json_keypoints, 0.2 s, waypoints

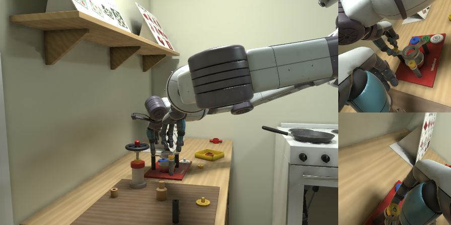R 850 -125 111, 0 -1 -100, 36 -93 1, 10, tips 21 35 153, 24 78 155, 9 54 87. L 677 49 189, 0 0 -100, -80 60 0, 49, tips 21 -23 153, 30 -93 155, 6 -93 154. Base. Camera 281 1089 457, 37 -92 -12, -93 -37 -1
{"right": {"points": [850.7, -123.9, 231.1, 844.9, -110.8, 111.0, 855.9, -139.0, 111.2], "thumb": [21.5, 35.3, 153.1], "index": [23.7, 77.7, 154.9], "middle": [8.9, 54.1, 87.3]}, "left": {"points": [677.1, 49.3, 308.8, 649.1, 69.6, 188.8, 704.4, 27.9, 188.8], "thumb": [21.4, -23.1, 153.2], "index": [30.1, -92.6, 154.5], "middle": [6.0, -92.8, 154.2]}, "base": [0.0, 0.0, 0.000]}

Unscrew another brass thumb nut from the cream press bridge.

{"right": {"points": [850.5, -124.7, 231.1, 844.2, -116.9, 111.1, 856.6, -132.6, 111.1], "thumb": [21.5, 42.3, 152.1], "index": [24.7, 69.8, 152.9], "middle": [8.9, 54.1, 83.3]}, "left": {"points": [676.9, 48.7, 309.0, 648.9, 69.1, 189.0, 704.3, 27.3, 189.0], "thumb": [21.5, -23.5, 153.2], "index": [30.0, -91.9, 154.5], "middle": [6.0, -92.0, 154.1]}}
